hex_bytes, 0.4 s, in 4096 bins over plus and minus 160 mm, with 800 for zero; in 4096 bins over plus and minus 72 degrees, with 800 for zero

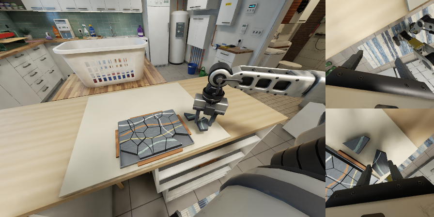R 174 343 321, 0 100 0, 95 0 -31, 47. L -419 297 -34, 0 100 1, 93 0 -36, 92. Base. Head -29 40. Camera 412, 0 64 77, 100 0 0

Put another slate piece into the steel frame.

64C6778067FC804344ACC8008008008008008002A6800800800800800
